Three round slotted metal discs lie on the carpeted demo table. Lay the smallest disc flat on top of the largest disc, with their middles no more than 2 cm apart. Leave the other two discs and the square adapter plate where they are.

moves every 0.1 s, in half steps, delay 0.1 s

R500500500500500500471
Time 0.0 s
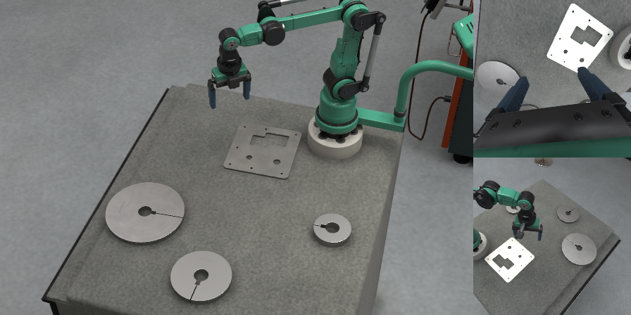C545 R490816610497600502593502537076

R509504491502494500500
R521510478504486502500
R534516464508476503500
R546522453509468505500
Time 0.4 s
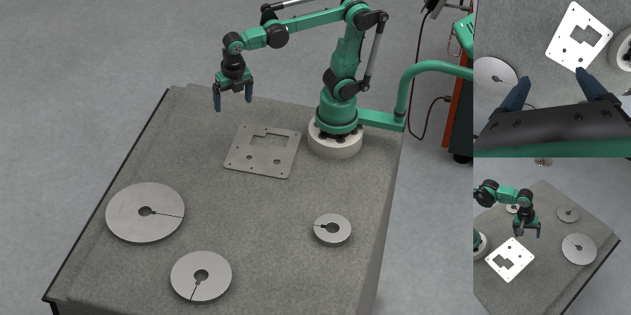C545 R494817606495600505589502546049

R553526446509462505500
R555528442509460507500
R555528442509460507500
R555526442509462507500
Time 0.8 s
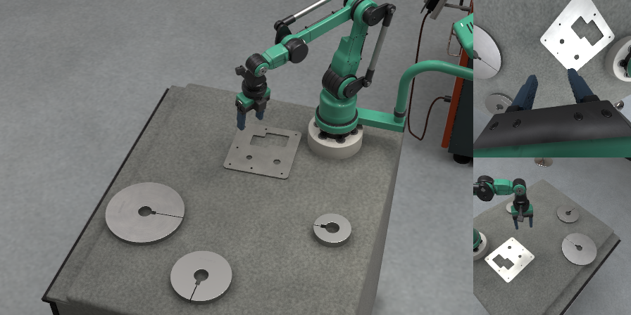C545 R505823594488599510573502568047

R555528442509462509500
R555530440509460509500
R553530440507462509500
R556530438505460509500
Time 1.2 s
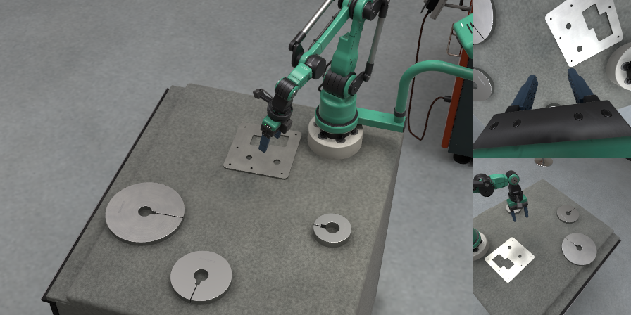C545 R516829582479597512552501586047

R556530438505462511500
R556530438505460511500
R554532438505460511500
R554534438503460510500
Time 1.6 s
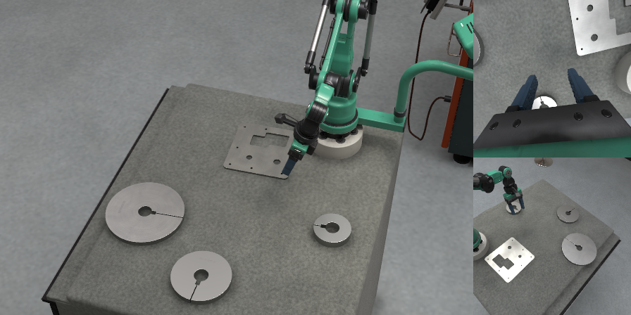C545 R527835570468594508526500597047

R554534438503462512500
R556534436501462512500
R556536436501460512500
R556540436499460512500
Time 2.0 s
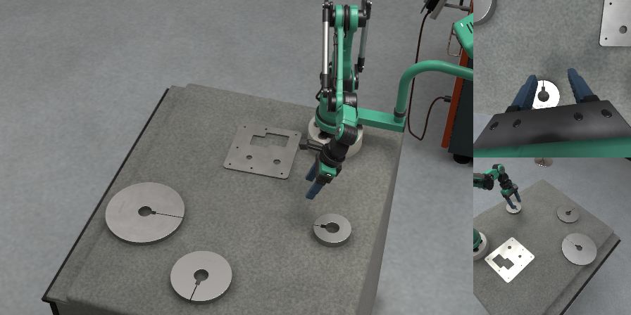C545 R540843555458590498495500600047

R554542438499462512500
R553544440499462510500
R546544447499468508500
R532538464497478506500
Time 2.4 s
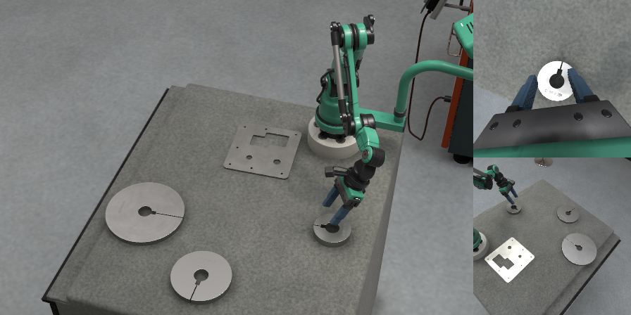C545 R549851545453587487473500596047

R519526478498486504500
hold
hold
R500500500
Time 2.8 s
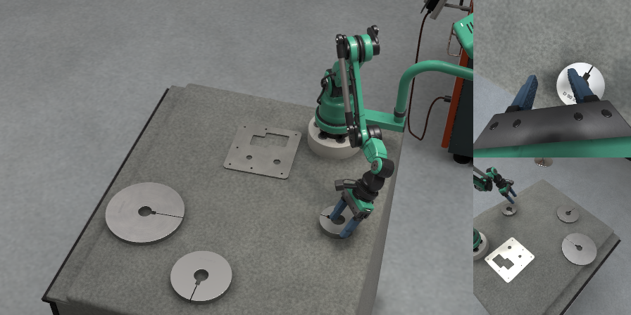C545 R551854542453586483467500595047

hold
hold
R510492517
R522486537
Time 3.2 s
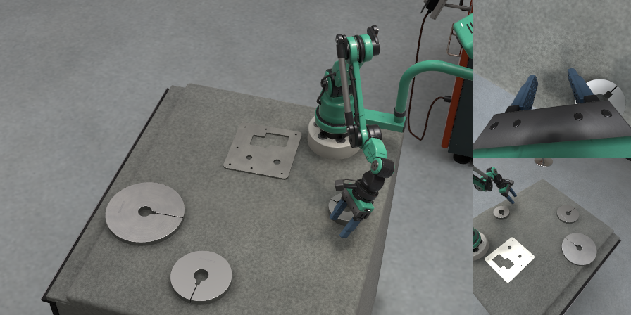C545 R553853544453587484468500595047

R534490554
R539500561
R534508554
R525512541
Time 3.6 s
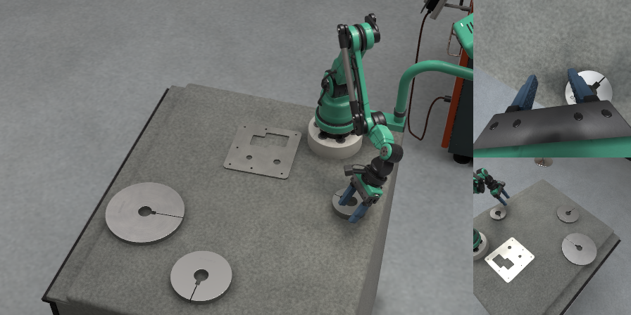C545 R559853554453586483467500595047

R514508522
hold
hold
hold
R503502508500508500500
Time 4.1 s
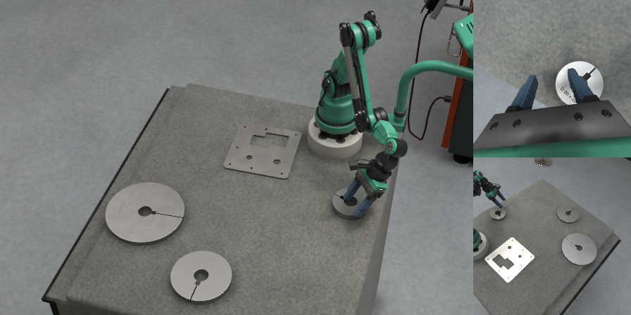C545 R561854557453587484468500595047

R508506519500518500500
R509514525500524500500
R509522525500522500500
R506532517500514500500
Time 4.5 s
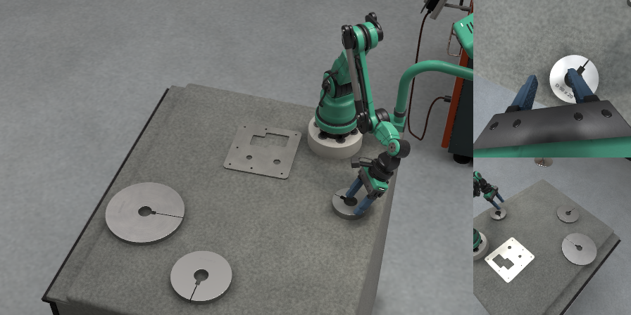C545 R562857561451587490481500598047

R503540508
R502538502502502500500
R500530500
R500516500
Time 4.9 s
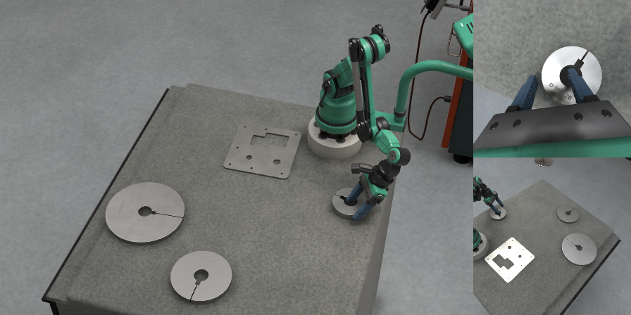C545 R563864562450586492484500599047

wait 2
R500500500500500500460
R500500500500500500460
R500500500500500500460
hold
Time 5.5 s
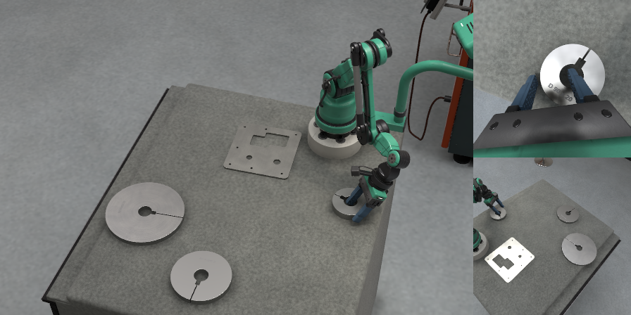C545 R563865562450586492484500599035

R500500500500500500465
hold
R500492500
R500480500
R488468499
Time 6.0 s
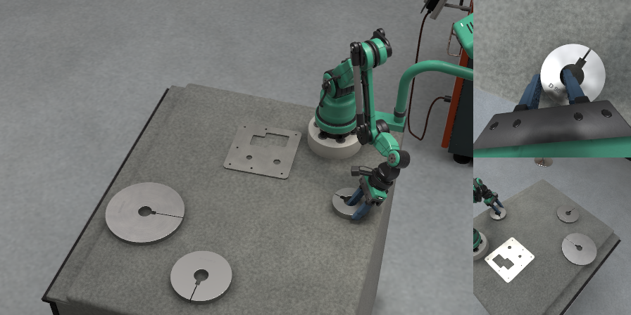C545 R563863562451587492484500599033

R468460498
R452462498
R450472500
R462484500
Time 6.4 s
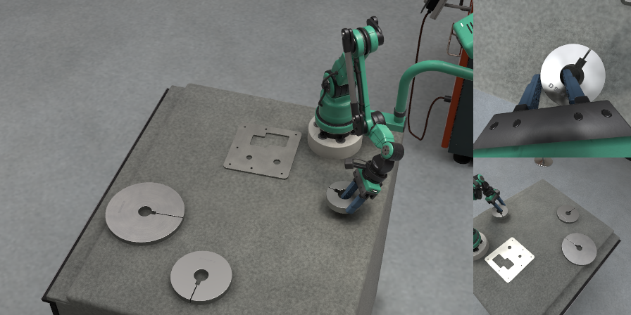C545 R556857562451587492484500599033

R482494500
hold
hold
hold
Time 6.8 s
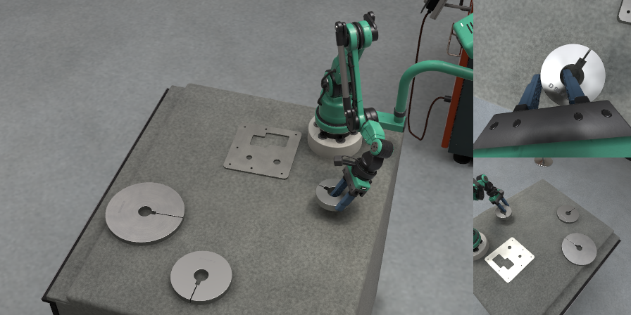C545 R552856562450587492484500599033

R476494499
R446490498500498500500
R418488498
R402488499
R392488497
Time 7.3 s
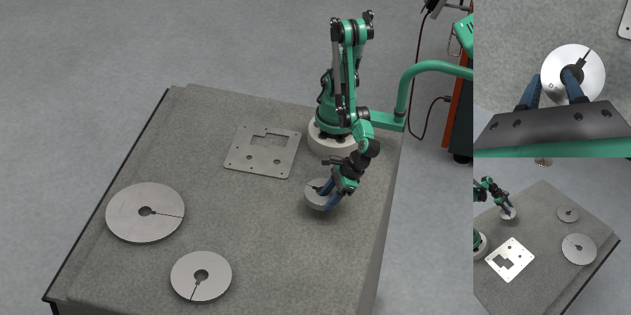C545 R538854562451587491483500599033

R386488497
R386490497500498502500
R388492497
R388494497
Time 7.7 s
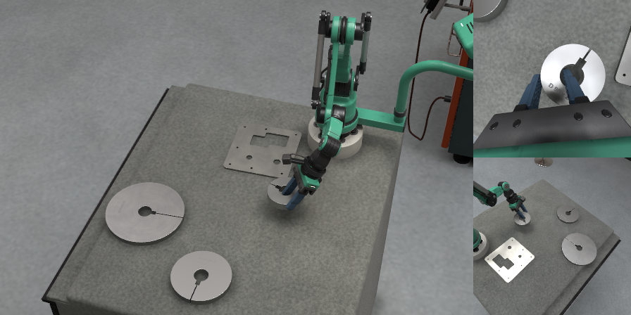C545 R515852561451587491482500598033

R386494497502498500500
R384494496
R384496496
R388498497
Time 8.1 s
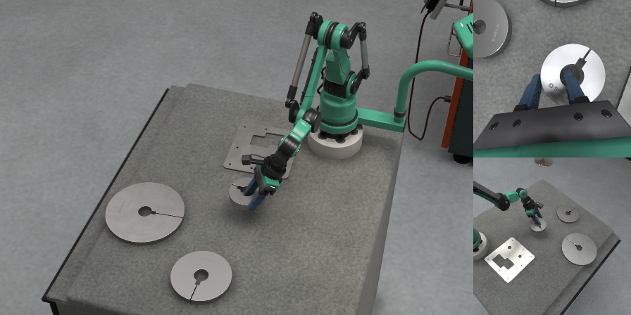C545 R494852560451587491481500598033

R386498497500498502500
R386500495
R384502494
R386504497500500500500
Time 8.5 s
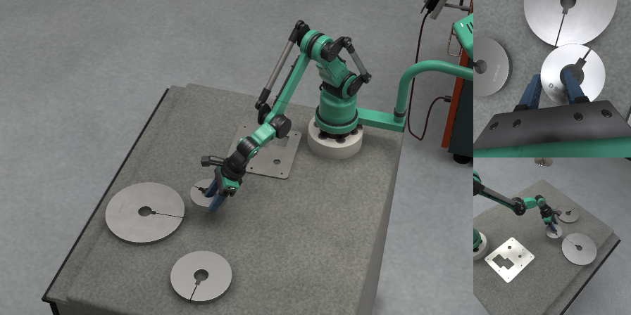C545 R468852559451587490480500598033

R386506497500498500500
R390508497
R396512496
R416514496
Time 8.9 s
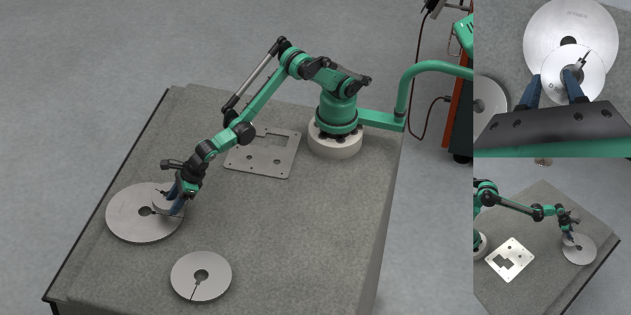C545 R446854559451587490479500598033

R438514497
R468508498
hold
hold
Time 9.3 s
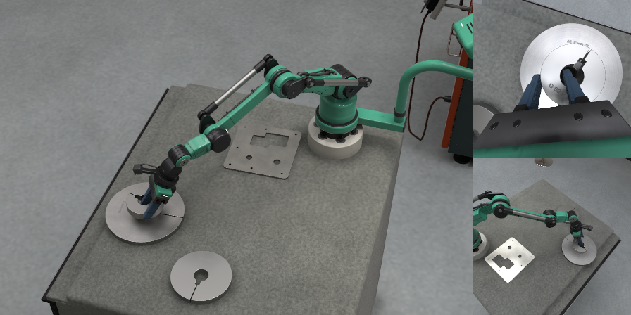C545 R438856559451587490479500598033

hold
R500512500
R498524500
R498528500
R500522500500498500515
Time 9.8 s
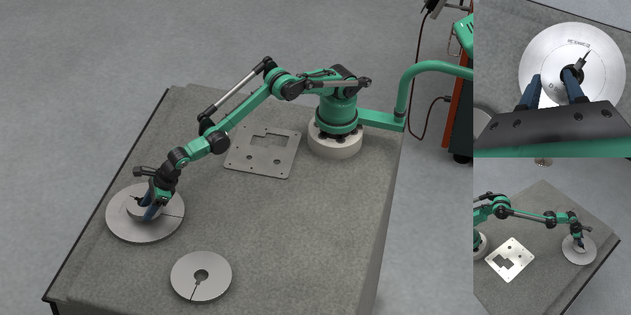C545 R438859558451587490479500598033

R500512500
R500504500500500500500
hold
hold
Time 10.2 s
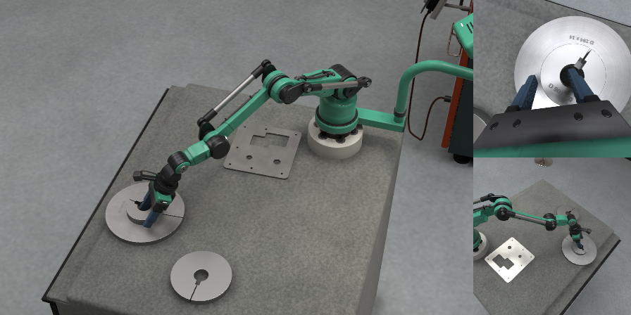C545 R438862558451587489479500598048

hold
R500474500
R504446502500500500528
R517424510
R532416518
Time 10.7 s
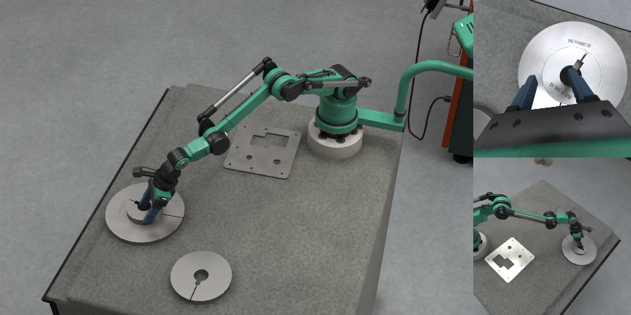C545 R438855559451587489479500598048

R536430520
R532454518
R519478510
R507492505
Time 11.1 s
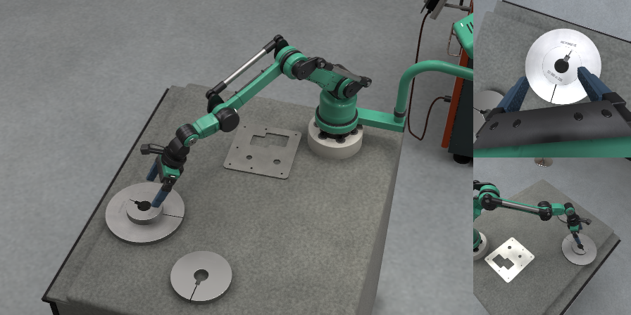C545 R445842563451587489479500598076

hold
hold
hold
hold
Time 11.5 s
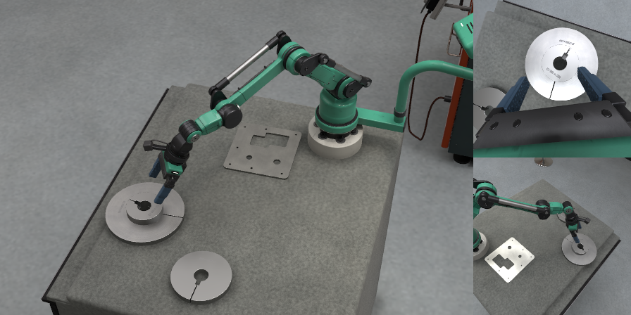C545 R445842563451587489479500598076

hold
hold
hold
hold
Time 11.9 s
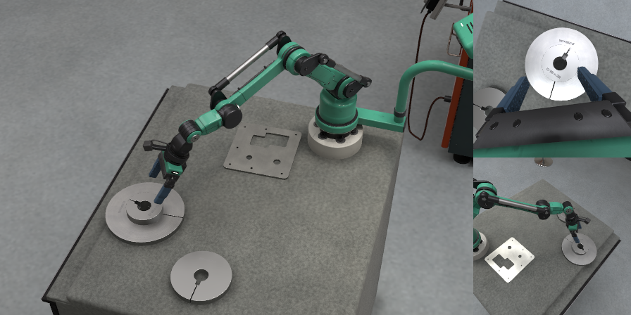C545 R445842563451587489479500598076

hold
hold
hold
hold
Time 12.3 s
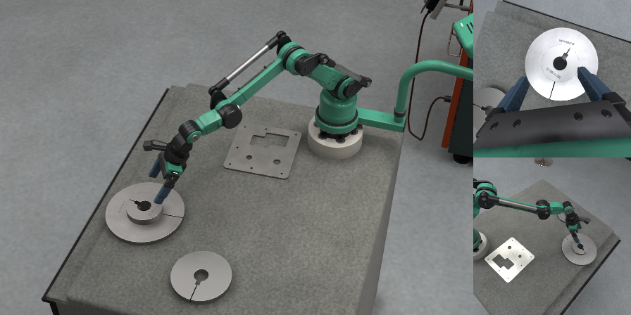C545 R445842563451587489479500598076

done
